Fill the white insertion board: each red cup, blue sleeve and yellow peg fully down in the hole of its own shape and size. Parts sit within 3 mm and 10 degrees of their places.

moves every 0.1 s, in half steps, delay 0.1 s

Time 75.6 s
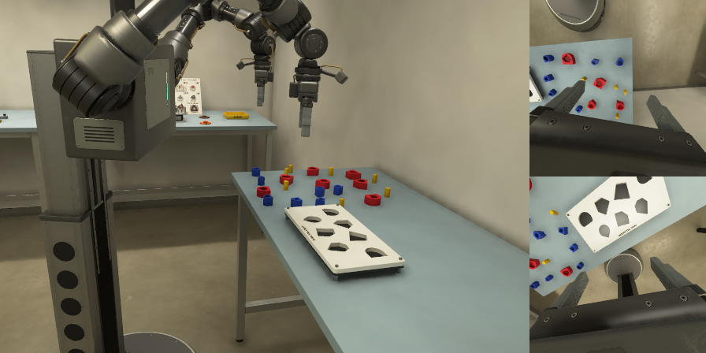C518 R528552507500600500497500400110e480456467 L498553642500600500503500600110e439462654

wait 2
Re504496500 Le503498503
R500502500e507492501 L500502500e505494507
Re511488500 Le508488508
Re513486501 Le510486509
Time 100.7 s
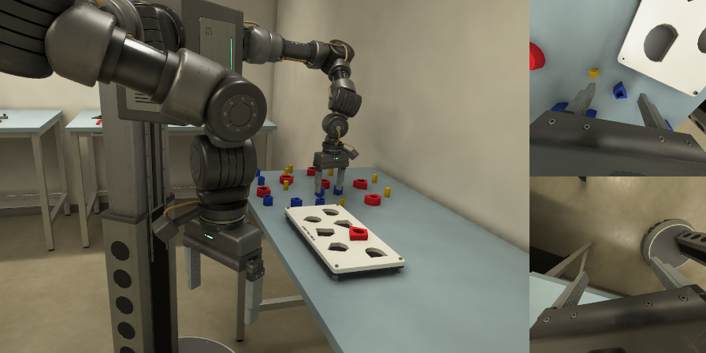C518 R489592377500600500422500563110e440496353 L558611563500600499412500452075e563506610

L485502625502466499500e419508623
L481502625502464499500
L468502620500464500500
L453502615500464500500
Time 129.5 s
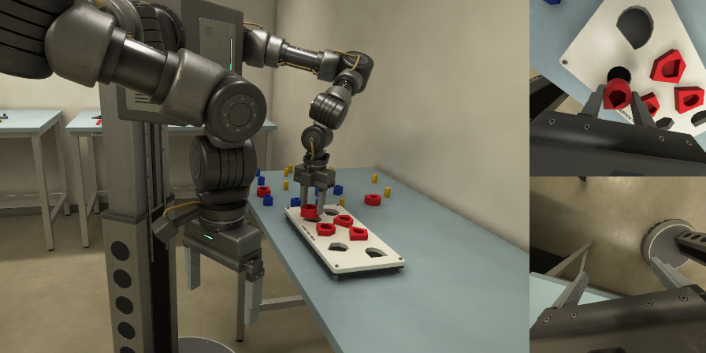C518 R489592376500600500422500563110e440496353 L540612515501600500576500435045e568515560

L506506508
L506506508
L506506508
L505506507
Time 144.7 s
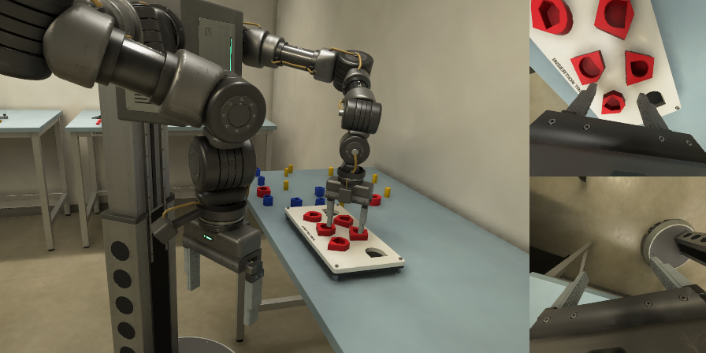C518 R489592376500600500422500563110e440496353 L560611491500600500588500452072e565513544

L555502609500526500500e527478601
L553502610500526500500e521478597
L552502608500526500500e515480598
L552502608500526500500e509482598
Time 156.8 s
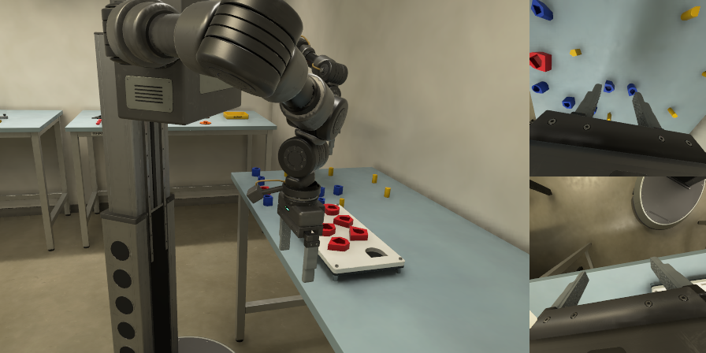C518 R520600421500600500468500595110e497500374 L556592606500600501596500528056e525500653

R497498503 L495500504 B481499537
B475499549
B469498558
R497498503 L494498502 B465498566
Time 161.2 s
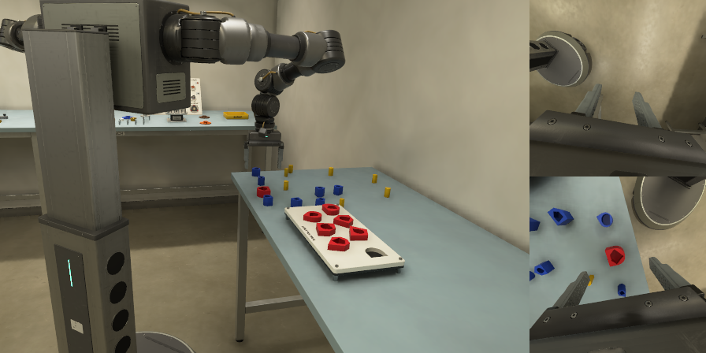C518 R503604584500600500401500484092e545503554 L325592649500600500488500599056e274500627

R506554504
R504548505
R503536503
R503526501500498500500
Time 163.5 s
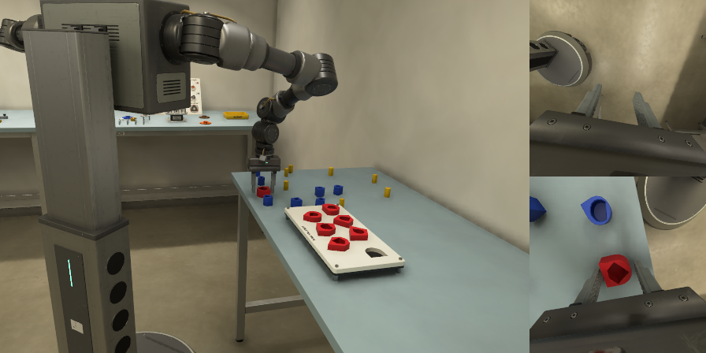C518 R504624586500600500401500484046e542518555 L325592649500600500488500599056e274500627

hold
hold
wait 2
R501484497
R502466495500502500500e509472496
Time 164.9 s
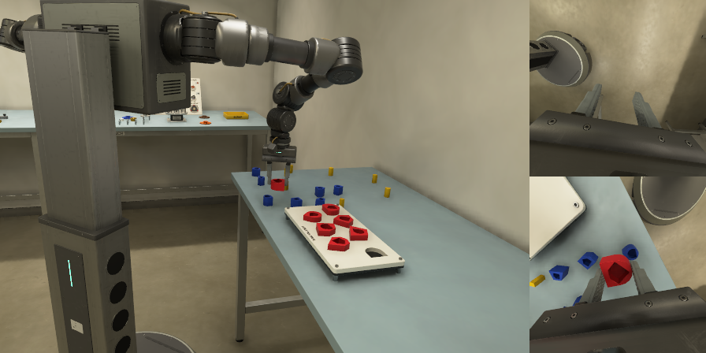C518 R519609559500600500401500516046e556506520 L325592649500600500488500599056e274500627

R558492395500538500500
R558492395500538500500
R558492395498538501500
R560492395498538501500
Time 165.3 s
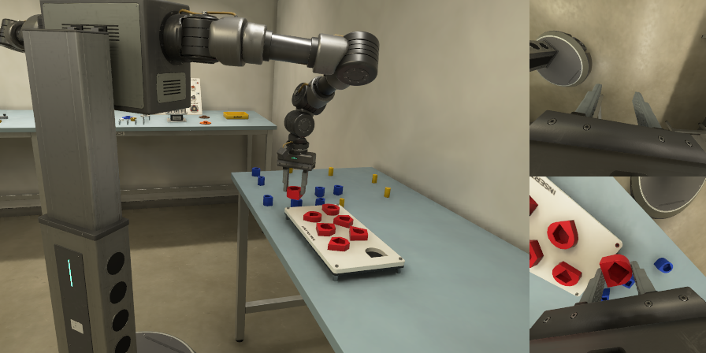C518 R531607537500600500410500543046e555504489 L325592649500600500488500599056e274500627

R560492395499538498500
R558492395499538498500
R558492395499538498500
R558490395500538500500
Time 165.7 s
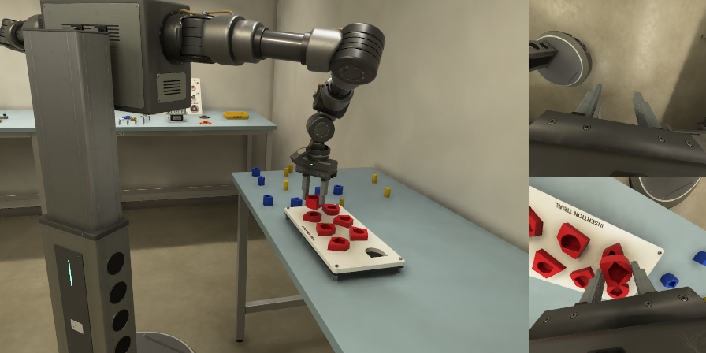C518 R544606515500600500425500566046e546501463 L325592649500600500488500599056e274500627

R558492395500538500500
R558492395500538500500e447490427
R558492395499536498500e453494440
R555492399499536498500e458494451
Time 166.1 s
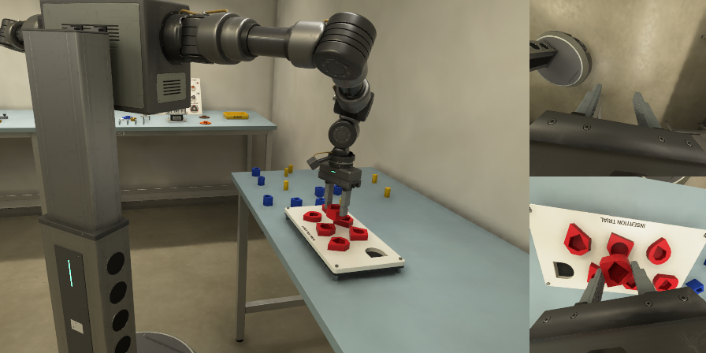C518 R556604493499600500446499584046e535498447 L325592649500600500488500599056e274500627

R554498406500534500500e468498466
R548506417500530500500e483500479
R537518434497524499500e493504494
R527528452497518499500e498512501
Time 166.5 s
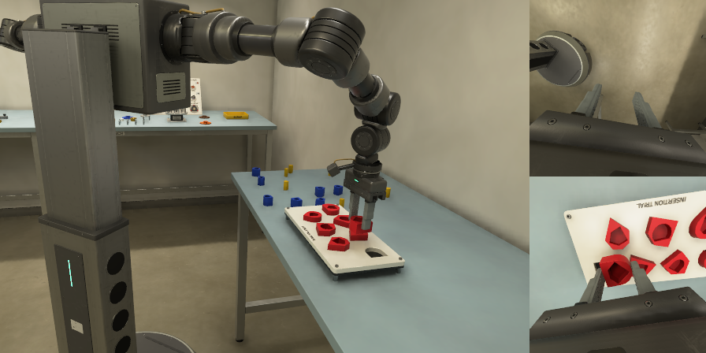C518 R566604477499600501465499594046e531498442 L325592649500600500488500599056e274500627

R515528474e502508506
R506522489e508504508
R501512497e504504505
R499506503500502500500e501504502
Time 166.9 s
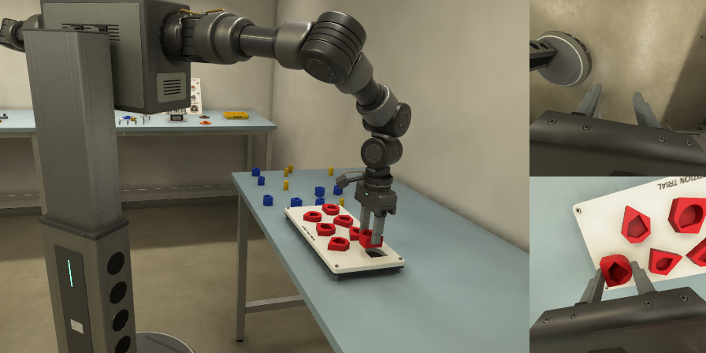C518 R570609470500600500473500596046e532500443 L325592649500600500488500599056e274500627

hold
R498500501500500500500
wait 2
R502500499
R503502501
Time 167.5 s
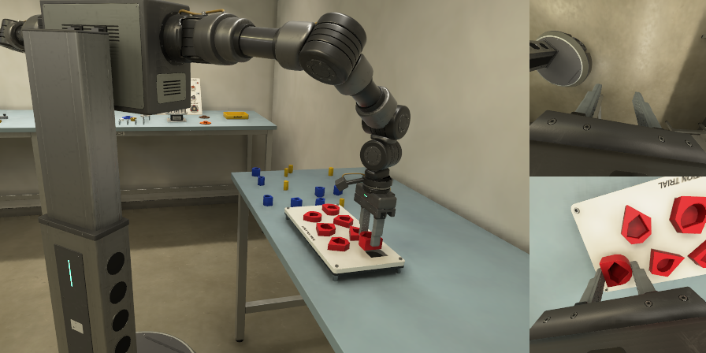C518 R569610470500600500473500596046e532500443 L325592649500600500488500599056e274500627

R505504502
R508506503
R510506502
R510506502
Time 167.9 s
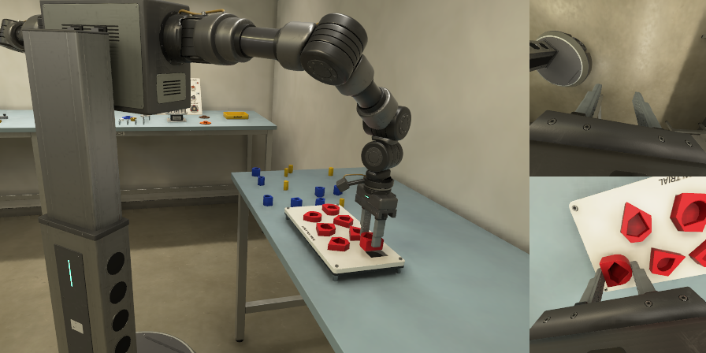C518 R571611470500600500473500596046e533501445 L325592649500600500488500599056e274500627

R508506503
R509506505
R509506505
R508506503
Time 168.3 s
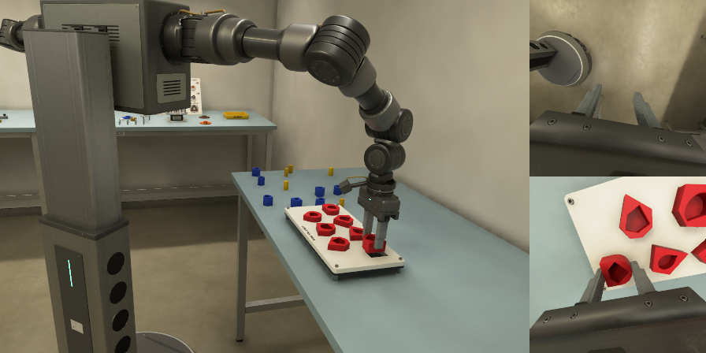C518 R573613471500600500473500596046e535501447 L325592649500600500488500599056e274500627

R508506503
R508506503
R508508503
R505508502
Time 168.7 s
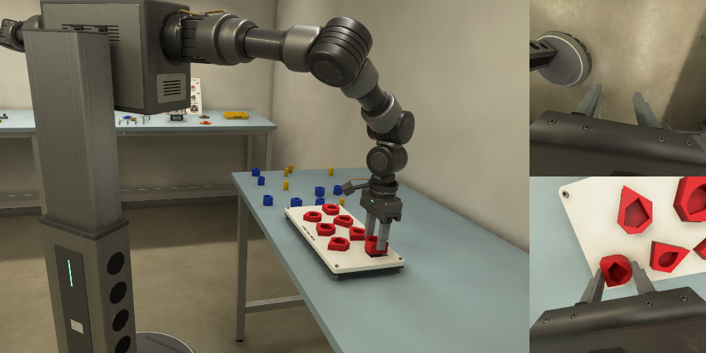C518 R574614472500600500473500596046e537502449 L325592649500600500488500599056e274500627

R503510501
R500510500
R500510500
R500510500
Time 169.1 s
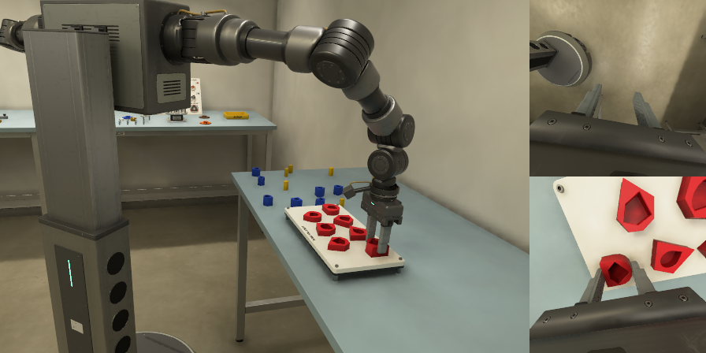C518 R575616472500600500473500596046e538502450 L325592649500600500488500599056e274500627

R500510500
R500510500e507492512
hold
hold
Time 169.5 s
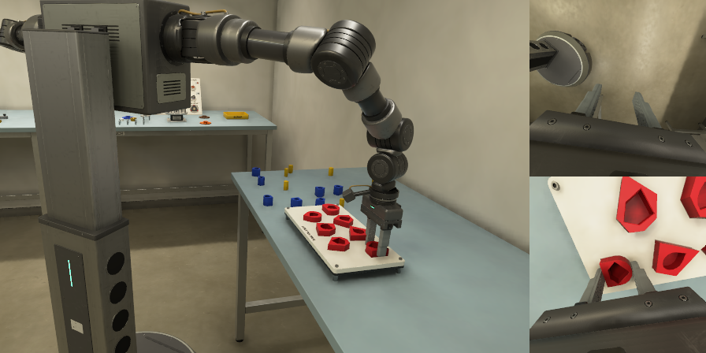C518 R575618472500600500473500596046e540502452 L325592649500600500488500599056e275500627

hold
hold
R499500498500500500510
hold
R500500500
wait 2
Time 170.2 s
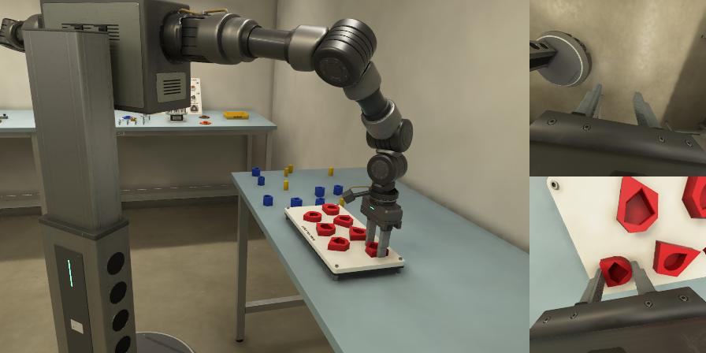C518 R575619472500600500473500596046e540502452 L325592649500600500488500599056e275500627

hold
hold
hold
R500498500
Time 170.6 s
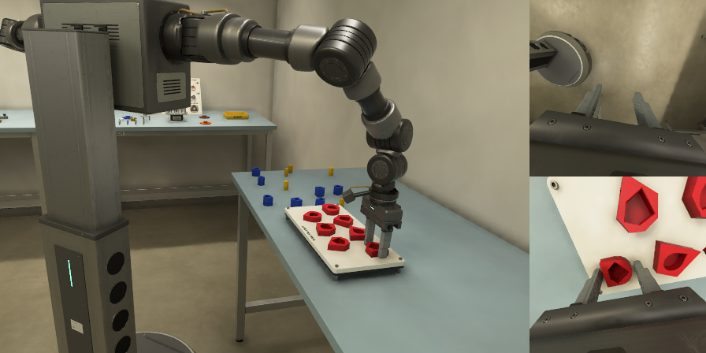C518 R575619472500600500473500596056e540502452 L325592649500600500488500599056e275500627

R500486500
R497472503
R491466515
R485466532500498500500
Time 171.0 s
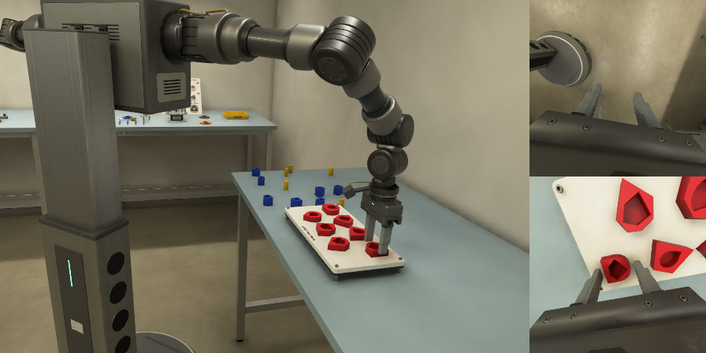C518 R575615472500600500473500596056e538501451 L325592649500600500488500599056e275500627

R472476562500496500500
R461486588500496500500
R453496604501496502500
R450500612501494502500
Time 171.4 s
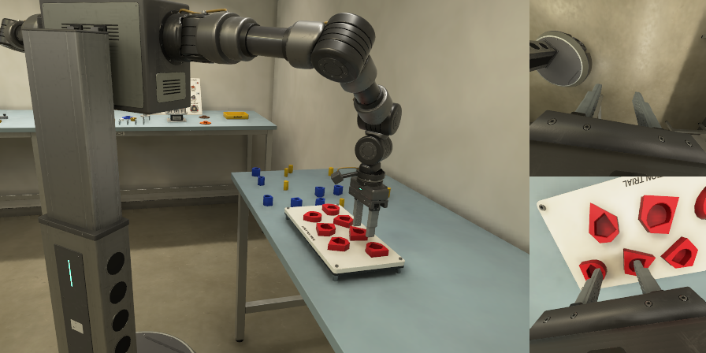C518 R567610489500600500471500596056e540500452 L325592649500600500488500599056e275500627

R450504612
R450504612500496500500
R450502608500494500500
R450502608
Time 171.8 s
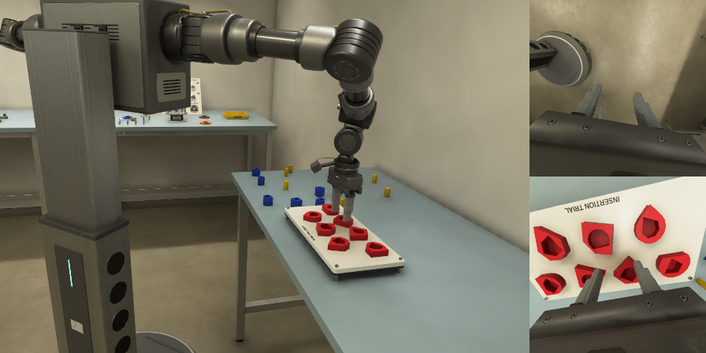C518 R556611512500600500467500594056e548501467 L325592649500600500488500599056e275500627

R449504610501494502500
R449504610
R449502610500494500500
R450502608
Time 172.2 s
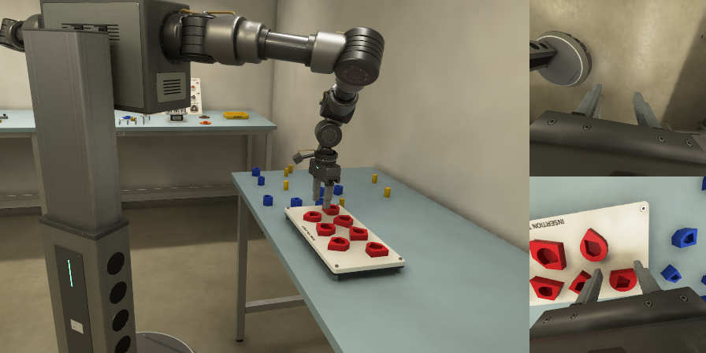C518 R545612535500600500464500593056e555504488 L325592649499600500488500599056e275500627

R452504603500496500500
R457506594500496500500
R463508578501496502500
R471512560501496502500e497508575
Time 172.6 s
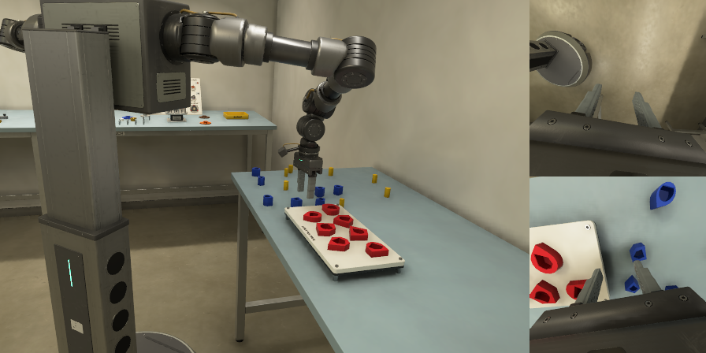C518 R536613555500600499461500592056e557508510 L325592649500600500488500599056e275500627

R480514541e496506554
R489514524
R495510509
hold
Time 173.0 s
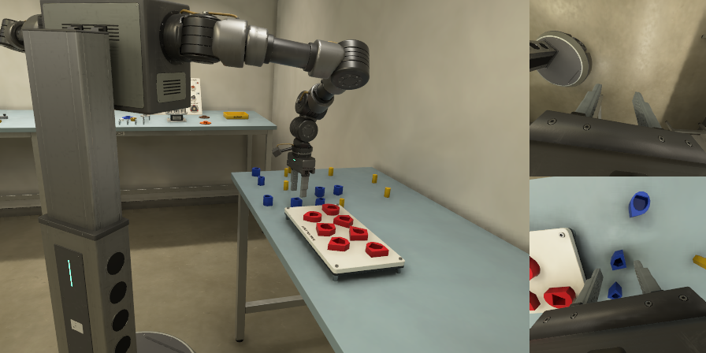C518 R533616561499600500460500592056e556509518 L325592649500600500488500599056e274500627

R502500499
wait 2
R500500500
R500502500502500499486
R500508500
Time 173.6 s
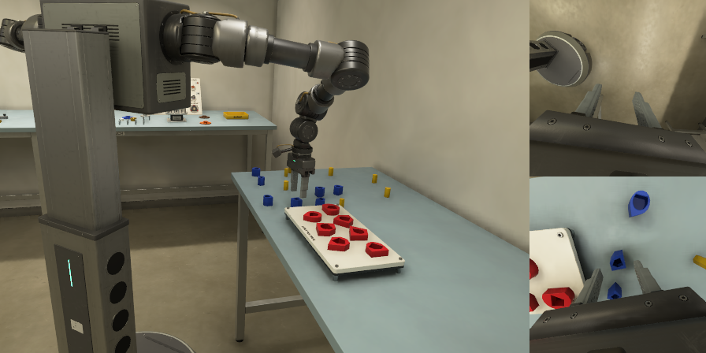C518 R533616561499600500460500592056e556509517 L325592649500600500488500599056e274500627

R500516500500498500500
R500526500
R500532500
R500528500
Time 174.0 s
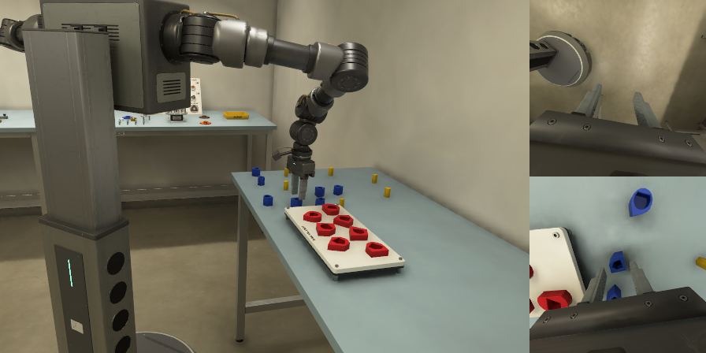C518 R533620561499600500459500591042e556512519 L325592649500600500488500599056e274500627

R500518500
hold
hold
hold
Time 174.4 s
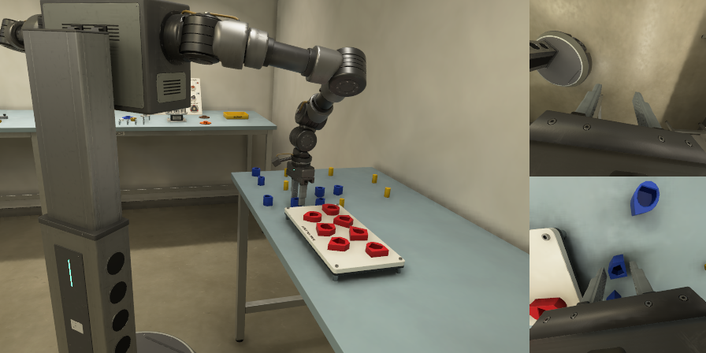C518 R533623561499600500459500591042e555513519 L325592649500600500488500599056e274500627

R500500500500500500482
hold
hold
hold
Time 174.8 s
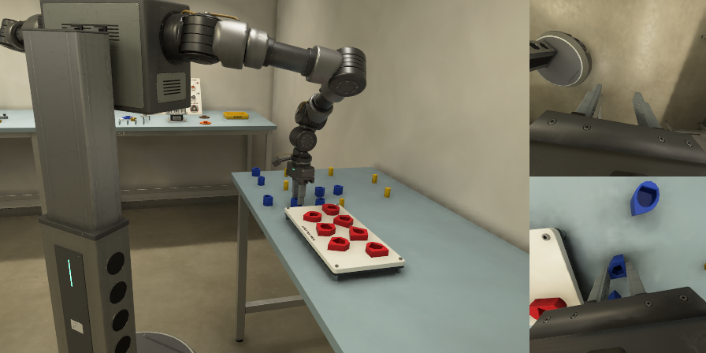C518 R533623561499600500459500591028e555513519 L325592649500600500488500599056e274500627

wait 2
R501484497
R502464495500498500500
R509442479500496500500
R517430458500492500500
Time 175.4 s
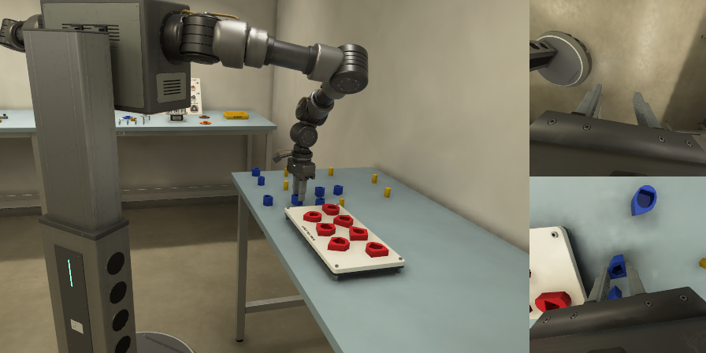C518 R534618560499600500458500591028e556511518 L325592649500600500488500599056e274500627

R531438429500488500500
R540456405500484500500
R547476391498482501500
R550484386498482501500
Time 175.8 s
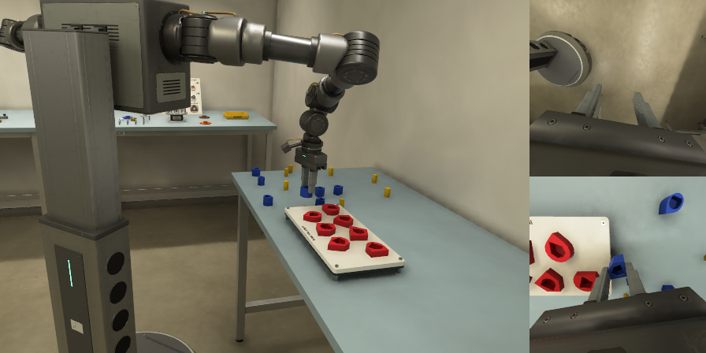C518 R542606541500600500448499586028e556503492 L325592649500600500488500599056e274500627

R550488386500482500500
R550488386500480500500
R548488387499480498500
R548488387499480498500e448494398
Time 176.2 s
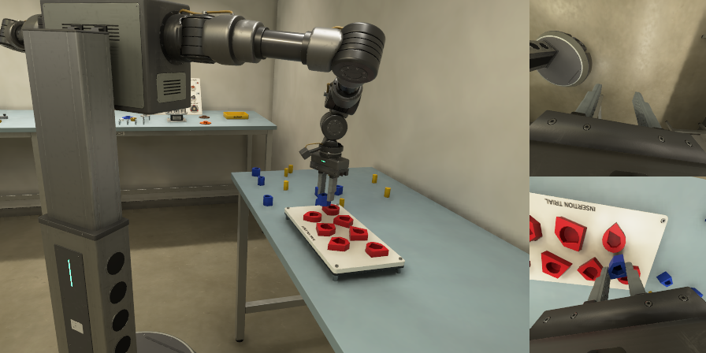C518 R552604518499600500437499578028e548501467 L325592649500600500488500599056e274500627

R549488388500480500500e449496409
R548490387500480500500e445498417
R549488384500482500500e451492430
R549490388499482498500e457492444
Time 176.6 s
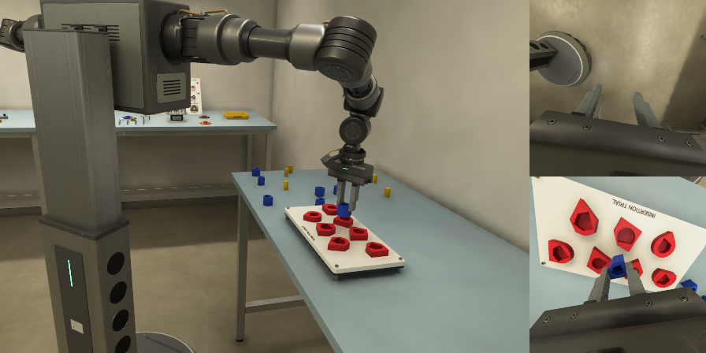C518 R563602494499600501427499568028e537500449 L325592649500600500488500599056e274500627

R546492394497482499500e466490460
R542500404497482499500e476496473
R535514423500486500500
R527526441500490500500
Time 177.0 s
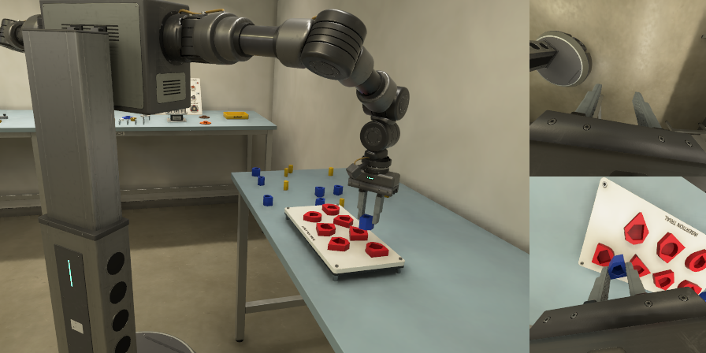C518 R571602474499600500419499559028e532499443 L325592649500600500488500599056e274500627

R516528465499494498500
R506524484
R501514497
R500504500500500500500
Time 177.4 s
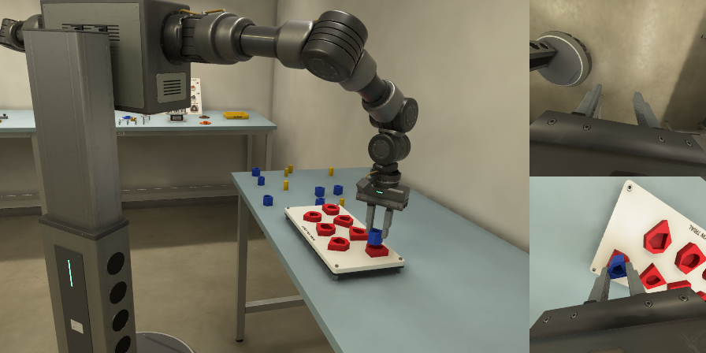C518 R574607470500600500418500557028e533499444 L325592649500600500488500599056e274500627

hold
R500500500
hold
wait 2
R500500500
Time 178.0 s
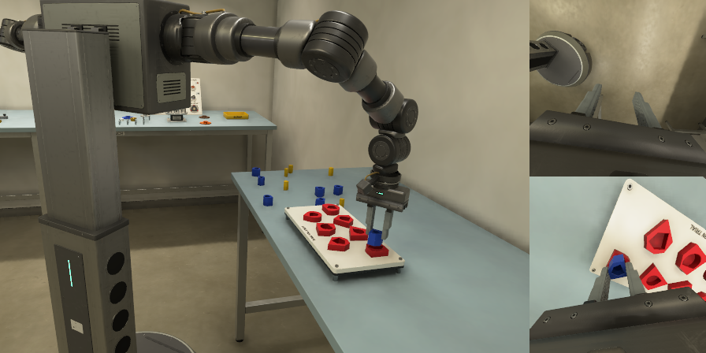C518 R574607470500600500418500557028e533499444 L325592649500600500488500599056e274500627

R502502504
R502504506
R505506507
R506506508
R506506508
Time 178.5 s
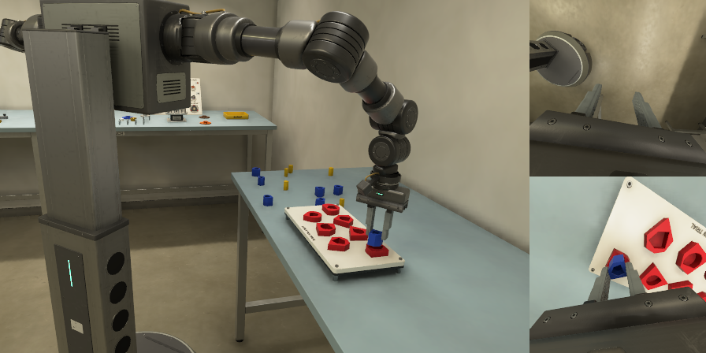C518 R574608470500600500418500557028e534500446 L325592649500600500488500599056e274500627

R506506508
R505506507
R502506506
R502508504
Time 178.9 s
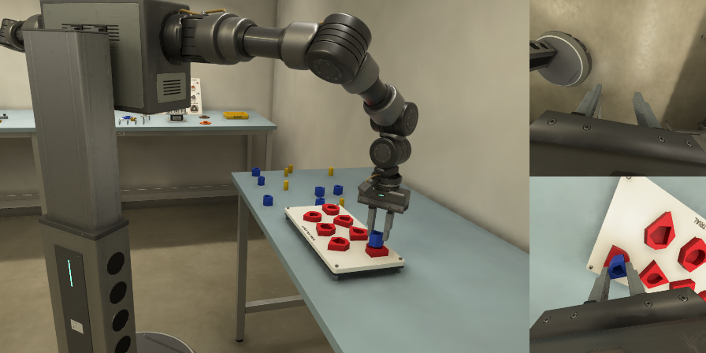C518 R576609472500600500418500557028e536500447 L325592649500600500488500599056e274500627

R502508504
R501510502
R500510500
R500510500
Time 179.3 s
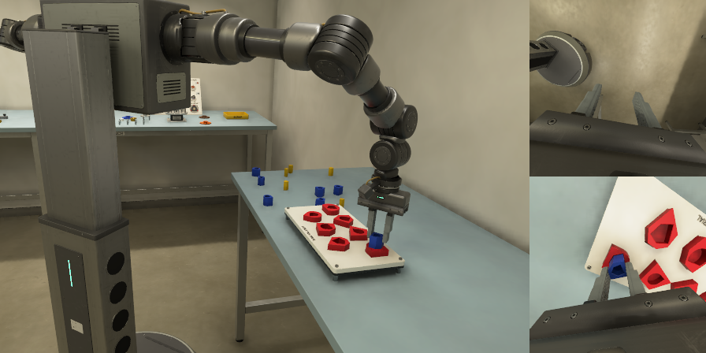C518 R576611473500600500418500557028e537501449 L325592649500600500488500599056e274500627

R500510500
R500510500
R500510500
R500508500
